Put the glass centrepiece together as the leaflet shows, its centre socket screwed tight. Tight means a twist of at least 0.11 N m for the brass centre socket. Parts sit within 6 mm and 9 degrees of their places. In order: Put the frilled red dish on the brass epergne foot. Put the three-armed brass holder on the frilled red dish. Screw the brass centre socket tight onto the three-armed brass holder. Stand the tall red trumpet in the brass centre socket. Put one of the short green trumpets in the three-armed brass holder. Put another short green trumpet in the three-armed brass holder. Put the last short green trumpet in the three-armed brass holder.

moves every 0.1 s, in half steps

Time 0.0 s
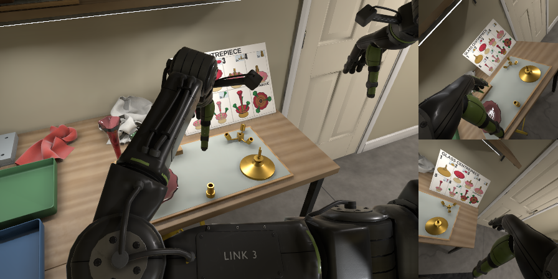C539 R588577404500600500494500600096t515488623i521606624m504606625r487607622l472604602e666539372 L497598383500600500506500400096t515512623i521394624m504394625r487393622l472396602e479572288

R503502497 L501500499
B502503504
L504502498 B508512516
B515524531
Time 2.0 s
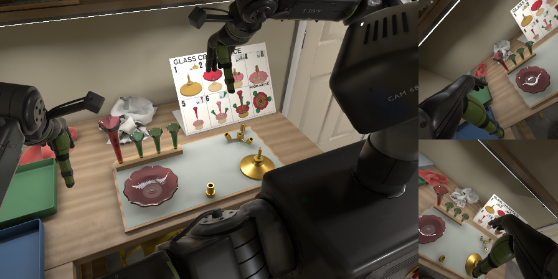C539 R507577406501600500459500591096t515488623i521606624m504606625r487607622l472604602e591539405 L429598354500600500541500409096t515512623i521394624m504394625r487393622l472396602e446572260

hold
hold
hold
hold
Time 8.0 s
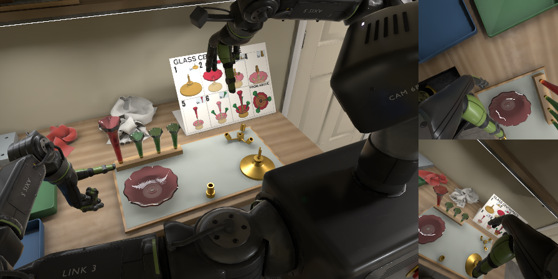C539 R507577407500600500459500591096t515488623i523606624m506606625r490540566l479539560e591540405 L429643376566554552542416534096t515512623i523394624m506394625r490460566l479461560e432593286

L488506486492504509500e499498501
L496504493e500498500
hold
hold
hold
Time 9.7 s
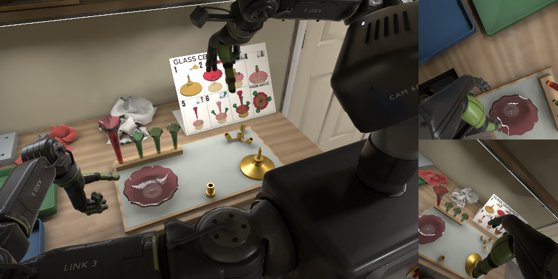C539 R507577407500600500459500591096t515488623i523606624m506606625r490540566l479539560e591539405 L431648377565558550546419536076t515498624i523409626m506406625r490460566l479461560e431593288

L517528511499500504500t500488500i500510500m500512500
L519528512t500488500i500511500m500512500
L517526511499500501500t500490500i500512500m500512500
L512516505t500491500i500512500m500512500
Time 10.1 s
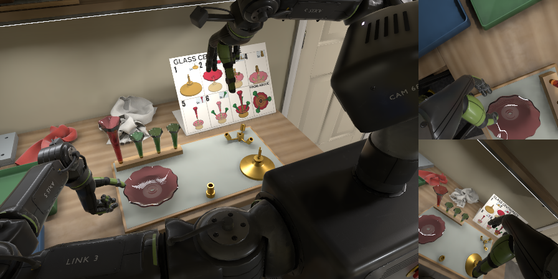C539 R507577407500600500459500591096t515488623i523606624m506606625r490540566l479539560e591539405 L435655380564560549547420537042t515482625i524425626m506423625r490460566l479461560e431595291

L504506501t500491500i500506500m500511500
Lt500497500i500504500m500505500
Lt500496500m500503500
Lt500495499i499505499m500503499
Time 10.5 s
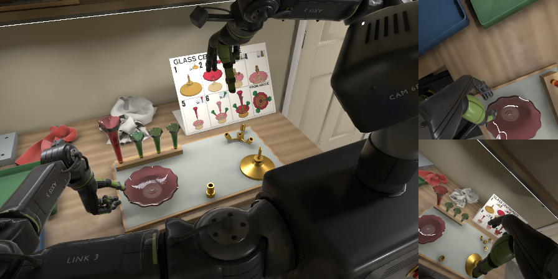C539 R507577407500600500459500591096t515488623i523606624m506606625r490540566l479539560e591539405 L435656381564560549547420537026t515474625i524433626m506433625r490460566l479461560e431595292

Lt500498500i500501500m500501500
hold
hold
R533518509500498500500t500503501i500497501m500496500 L516512509i500499500
R564534522500494500500t500507502i500494502r500500499l500500499 L527524517
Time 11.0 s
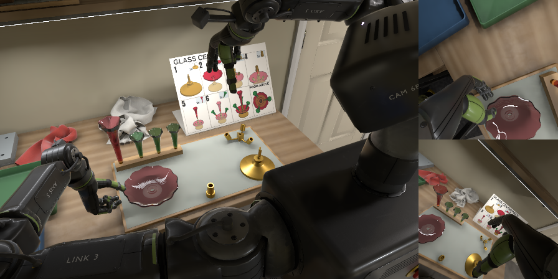C539 R509578407501600500459500591096t515488623i523605625m506605625r490540566l479539560e594540406 L436657381564560549547420537024t515473625i524434626m506434625r490460566l479461560e431595292

R585544532500492500500t500504501i500493501m500496500r499500500l500501500 L530524520
R592546536500492500500t500506500m500495500 L523518516
R593548535500490500500t500504500i501497499m500495500 L516514509
R592548534500490500500t500509500i501492500m500490500 L513510504t500494500i500501500m500505500
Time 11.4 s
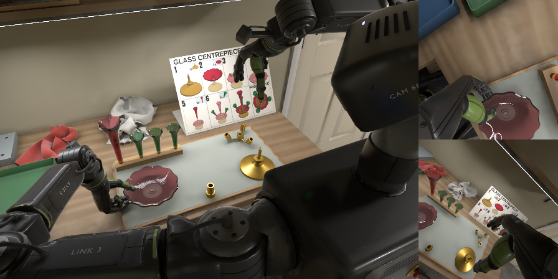C539 R526586414500600500454500589088t515495624i523598626m506600625r490540566l479540560e614548414 L440661385563560549547420537024t515473625i524433626m506434625r490460566l479461560e430596296

R590546532500492500500t500507501i500497500m500496500r501500499l500499499e601544509 L509506503
R592546534500492500500t500517501i499492501m500492500r501500497l500500498e602546499 L507504501t500494500m501500500
R593546532499490499500t500508500i500492500r501500500l501500500 Lt500495500
R593548532499490499500t500507499i500490499m501490500r500500501 Lt500495500
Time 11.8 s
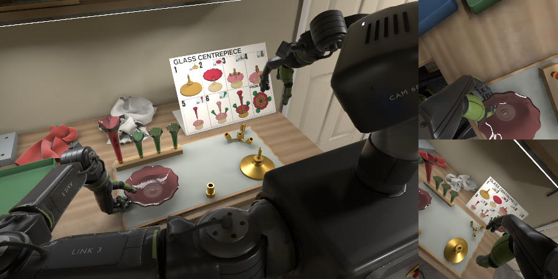C539 R547598423500600500447500585063t515510625i523588626m506589625r491540564l479539559e637559415 L442662386564560549547420537016t515466625i524434626m507435626r490460566l479461560e430597297

R593550532500492500500t500504499i500492499m501489500 Lt500495500
R592550534500492500500i500499500m500496500 Lt500495500
R593550535500492500500t501517498i500493500m499491499r500501498l500500498 Lt500495500
R590546535500492500500t500507500i500490500m500490500r500500501l500499500 Lt500499499i500502499m499502499
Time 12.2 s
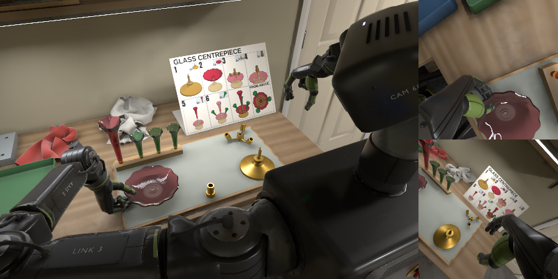C539 R567608431500600500441500581047t516518624i523581625m506580625r490540565l479539559e658574408 L442662386563560549547420537011t515460625i524434626m507434626r490460566l479461560e430597297

R585544532500492500500t500504500i500496500m500496500r499500500 Lt501492496i499506498m499506498r500499499l500500499
R572536526500492500500t500514497i499491499m500491498r500500498l500500499 Lt502481491i498512497m499511496r500500497l501500497
R543522516t500503500i500497500m500498500r500500501l500501500 Lt504471484i498516494m499515493r500500497
Rt501514496i500490498m500491498r500500499l500501499 Lt504474485i498515494m500514493r500500497l501499497
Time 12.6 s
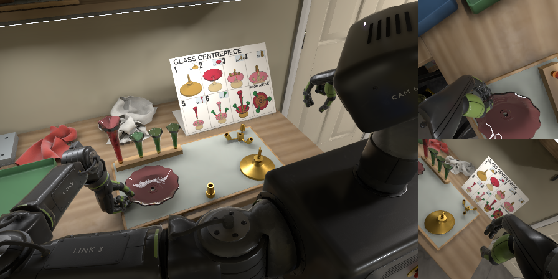C539 R582616437500600500437500578024t516530623i523570625m506570624r490540564l479539558e670583398 L442662386563560549547420537000t516453621i523439624m506440624r490460563l479461557e430597297

Rt499493501i501500500m500501501r500500502l500500501 Lt503475486m500513494r500500497l501500497
Rt499493502r500500501 L500500500501500499500r500500497l500500498
Ri500504501 L500496497508500491500i498514495r500500497l500500498
L500488497514500483500r500499497l500500498
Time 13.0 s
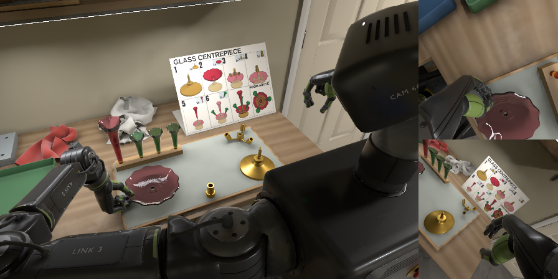C539 R582616437500600500437500578030t515524624i524570625m506570625r490540566l479539559e670583398 L442662386565557550545418535000t516453622i523439624m507440624r490460560l479461554e430597296

L498466496518500478500
L498442496518498478500t503474485l500499498
L500434497515500481500t503473484i498513495r499499498
L503442497512500484500
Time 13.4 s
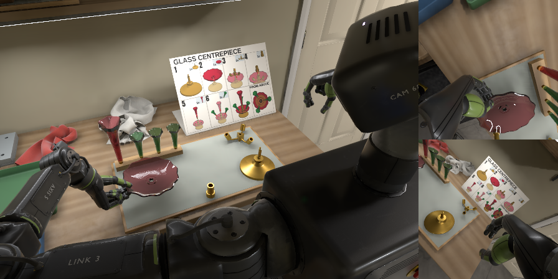C539 R582616437500600500437500578031t515523625i523570625m506570625r490540566l479539559e670583398 L442651386572541556532409525000t516454622i523440624m507439624r490459557l479460552e431596290

L501466499508500491500
Lr500498499l500499499
hold
L501500499501500499500
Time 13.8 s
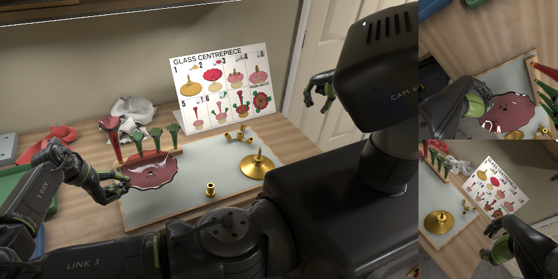C539 R582616437500600500437500578031t515523625i523570625m506570625r490540566l479539559e670583398 L442647386573537557529407522000t516454622i523440624m507439624r490457556l478459551e431595289

hold
L501500499501500499500
hold
hold
L501500499501500499500
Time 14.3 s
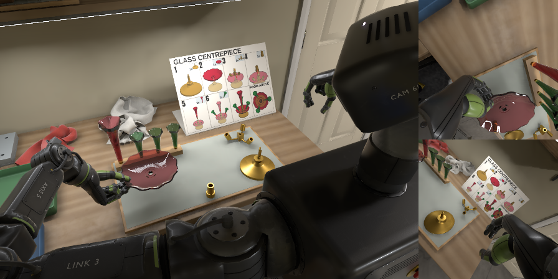C539 R582616437500600500437500578031t515523625i523570625m506570625r490540566l479539559e670583398 L442647386574536557528407522000t516454622i523440624m507439624r490457556l478459551e431595289

hold
R504502498
hold
R503502497
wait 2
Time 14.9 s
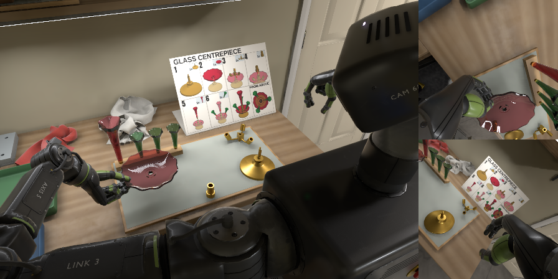C539 R582616437500600500437500578031t515523625i523570625m506570625r490540566l479539559e670583398 L442647386574536557528407522000t516454622i523440624m507439624r490457556l478459551e431595289

L536494509
L569490520e496492513
L590486527
L597482528
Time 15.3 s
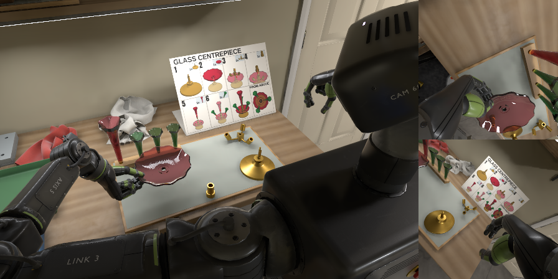C539 R582616437500600500437500578031t515523625i523570625m506570625r490540566l479539559e670583398 L454645390574536557528407522000t516454622i523440624m507439624r490457556l478459551e431594291

L601484526
L601484526501502499500
L600484528
L597484528
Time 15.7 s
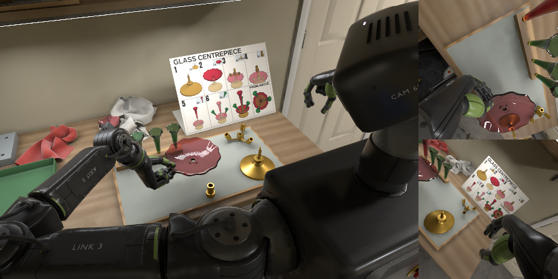C539 R582616437500600500437500578031t515523625i523570625m506570625r490540566l479539559e670583398 L476641396574536557529407522000t516454622i523440624m507439624r490457556l478459551e430595300

L599484529e502494568
L601482529500500500500e507488580
L599482529
L597482528
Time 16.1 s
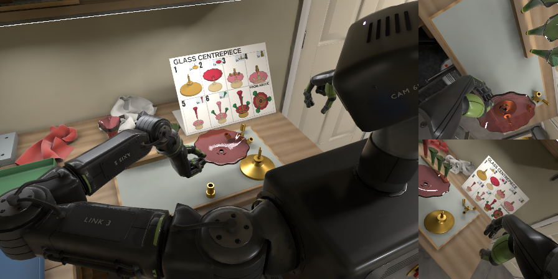C539 R582616437500600500437500578031t515523625i523570625m506570625r490540566l479539559e670583398 L495638402574537556529407522000t516454622i523440624m507439624r490457556l478459551e431593317

L597480528
L600484528501502499500
L596490526e536490591
L583494523e539486578
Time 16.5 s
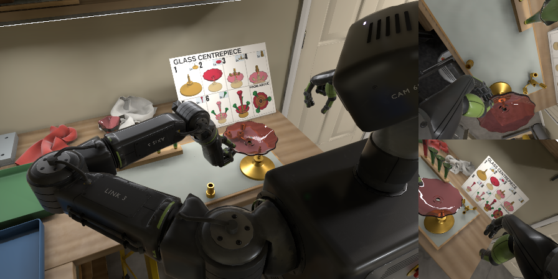C539 R582616437500600500437500578031t515523625i523570625m506570625r490540566l479539559e670583398 L519634410574537556529407522000t516454622i523440624m507439624r490457556l478459551e438592337

Re501496499 L554508512
L524522503
L503518500
hold
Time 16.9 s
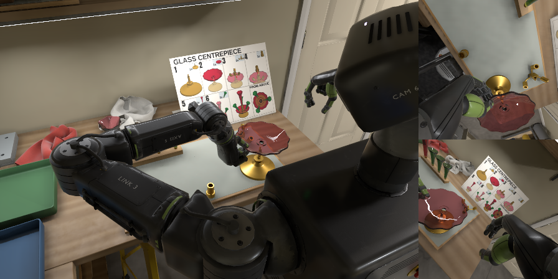C539 R582616437500600500437500578031t515523625i523570625m506570625r490540566l479539559e670582398 L527637412574537556529407522000t516454622i523440624m507439624r490457556l478459551e441592344

hold
hold
hold
hold
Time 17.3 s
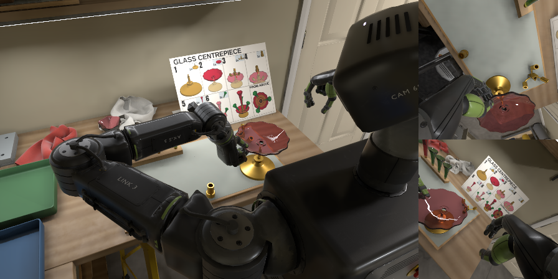C539 R582616437500600500437500578031t515523625i523570625m506570625r490540566l479539559e670582398 L527637412574537556529407522000t516454622i523440624m507439624r490457556l478459551e441592344

hold
hold
hold
L496500496
hold
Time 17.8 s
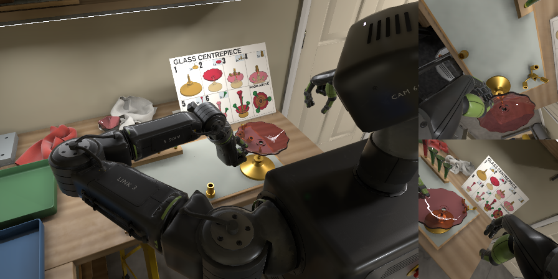C539 R582616437500600500437500578031t515523625i523570625m506570625r490540566l479539559e670582398 L526637412574537556529407522000t516454622i523440624m507439624r490457556l478459551e441592344

hold
hold
L499506499
L499512499
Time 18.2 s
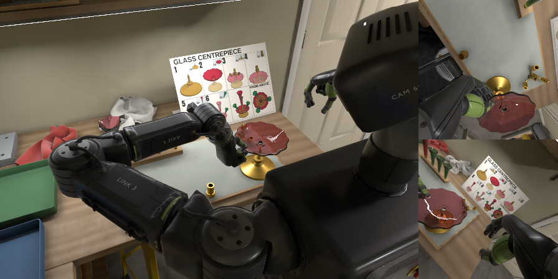C539 R582616437500600500437500578031t515523625i523570625m506570625r490540566l479539559e670582398 L526638412574537556529407522000t516454622i523440624m507439624r490457556l478459551e441592344

L498516496
L498518496
L500518497
L501516499
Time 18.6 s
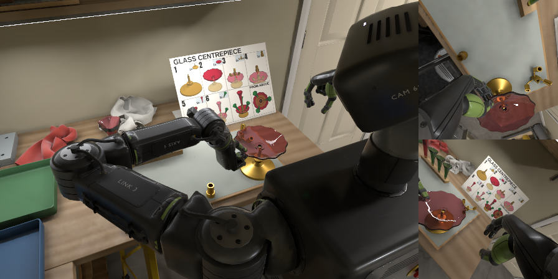C539 R582616437500600500437500578031t515523625i523570625m506570625r490540566l479539559e670582398 L526641412574537556529407522000t516454622i523440624m507439624r490457556l478459551e441595344

L501512499
L500508497
L497504497t502472483m499513494
L497504497
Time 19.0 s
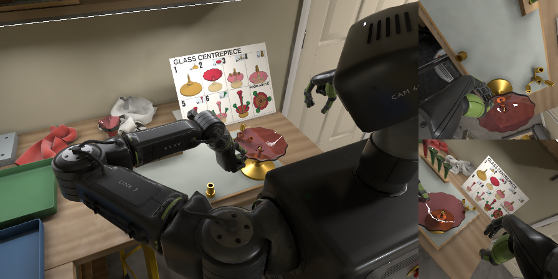C539 R582616437500600500437500578031t515523625i523570625m506570625r490540566l479539559e670582398 L526643412574537556529407522000t516454622i523440624m506439624r490457556l478459551e441596344

L498504496
L503502494
L503502497
L501504501
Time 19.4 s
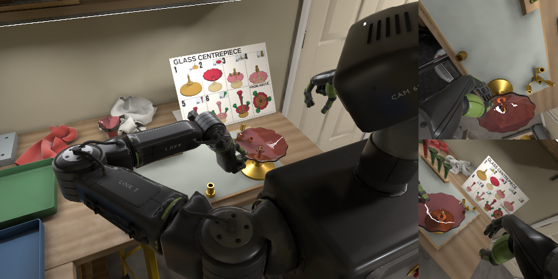C539 R582616437500600500437500578031t515523625i523570625m506570625r490540566l479539559e670582398 L526644412574537556529407522000t516454622i523440624m506439624r490457556l478459551e441596344

L499504499
L498504496
hold
hold
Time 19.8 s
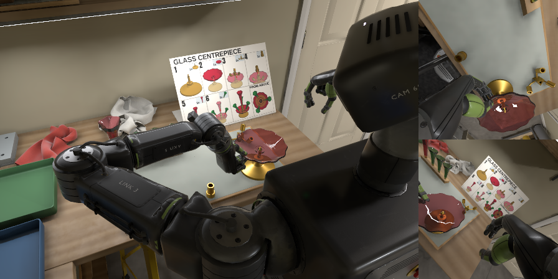C539 R582616437500600500437500578031t515523625i523570625m506570625r490540566l479539559e670582398 L526644412574537556529407522000t516454622i523440624m506439624r490457556l478459551e441596344

hold
R472514509 L498518496
R443528523500498500500 L500536497
R422534534501496499500 L496538499
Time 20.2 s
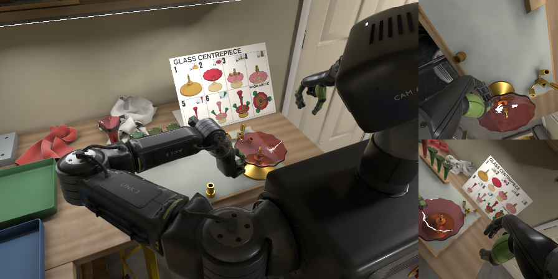C539 R574620440500600499436501577032t515523625i523570625m506570625r490540566l479539559e666581403 L526649412574537556529407522000t516453622i523440624m506439624r490457556l478459551e441599344

R414534540 L496528499
R411538537501496501500e421486558 L497516497
R411540534 L501506496500500500500t502479489i499509497m499510496
R413540534501496501500 L501500496t501493497i500503499m500504499
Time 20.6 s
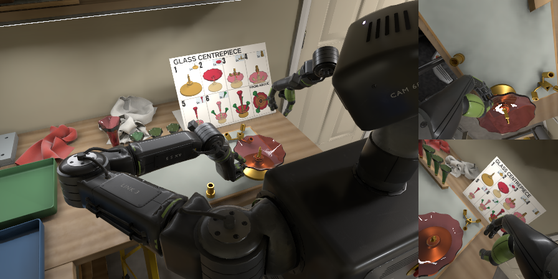C539 R555628449500600500434501575032t515523625i523570625m506570625r490540566l479539559e649578415 L526652412574537556529407523000t516454622i523439624m506439624r490457556l478459551e442600344

R415542533 L500502497t500501500i500499500m500499500
R420550532501498501500 Lt500503500i500497500m500496500
R425560531501496501500 Lt499504500i500495500m500494500
R434572529501496501500 Lt499513501i500493501m500494501r500502504l500500503
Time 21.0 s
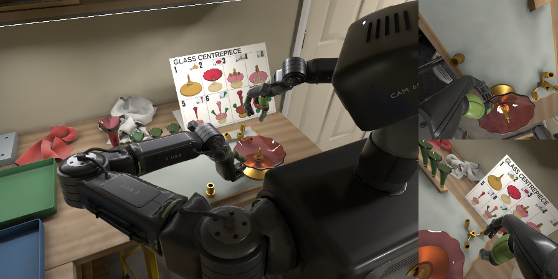C539 R538639456500600499432501573032t515523625i523570625m506570625r490540566l479539559e631582424 L526652412574537556529407522009t516458623i524435624m506434624r490457556l478459551e442601344

R444578527501496501500 Lt499515501i500497501m500499501r500501504l500501503
R454572523 Lt500511501i500502501r500502507l501502506
R465556517 Li500503500l500501504
R482532508 Lr500500503l500500503
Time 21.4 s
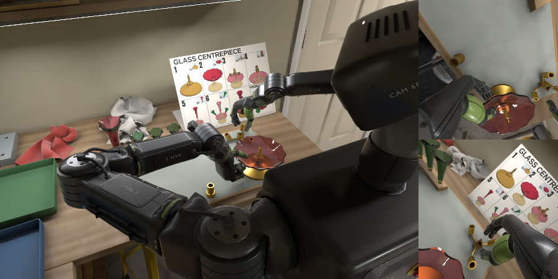C539 R528653461500600499431501572032t515523625i523570625m506570625r490540566l479539559e619590426 L526652412574537556529407522022t515471624i524435625m506434625r490460563l478460557e442601344

Lr500500502l500500502
R501500499501498501500 Lr500500502
hold
Lr500500502l501500501
hold
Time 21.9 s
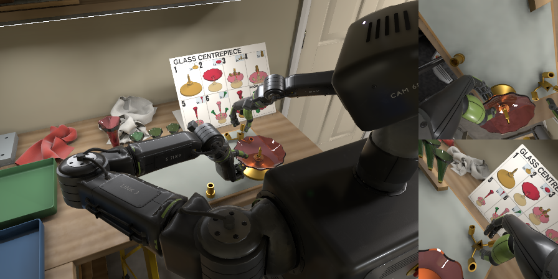C539 R528654461500600500430500572032t515523625i523570625m506570625r490540566l479539559e619591427 L526652412574537556529407522022t515472624i524435625m506434625r490459566l479461559e442601344

hold
hold
hold
L503502497
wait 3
R500526497 L483492486
R500548497t500507499i500495500m500495500 L459482473
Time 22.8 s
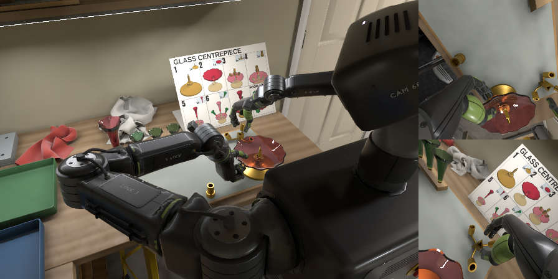C539 R528655461500600500431500572032t515523625i523570625m506570625r490540566l479539559e619591427 L525652411574537556529407522022t515472624i524435625m506434625r490459566l479461559e441600342

R501552496i500489500m500488500e487518502 L441476464500504500500
R501538499t500506500i500489500 L431474463499506501500
R501520499t500503500i500495500m500495500 L417472463499508501500
Rt500503500i500495500m500501500 L407472465500512503500
